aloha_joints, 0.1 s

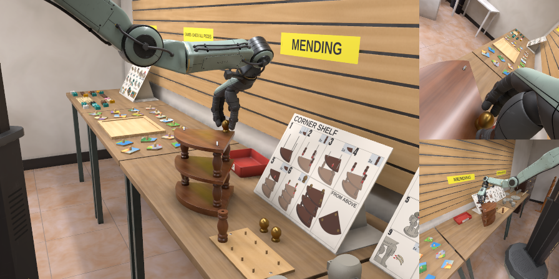R joints 57 44 48 37 -97 -96, 513 -446 251, 0 0 -100, 74 67 0, 34, tips 19 29 149, 31 82 150, 8 82 150, -14 50 70. Torso joints 821. Base. Camera -750 -599 576, 95 16 -29, 16 -99 0
[0.991, 0.763, 0.837, 0.641, -1.695, -1.679, 0.29, 0.019, 0.029, 0.149, 0.031, 0.082, 0.150, 0.008, 0.082, 0.150, -0.014, 0.050, 0.070, 0.821, 0.000, 0.000, 0.000]

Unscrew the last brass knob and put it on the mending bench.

[1.001, 0.642, 1.063, 0.641, -1.627, -1.426, 0.40, 0.020, 0.024, 0.148, 0.031, 0.089, 0.150, 0.008, 0.088, 0.150, -0.014, 0.049, 0.077, 0.821, 0.000, 0.000, 0.000]
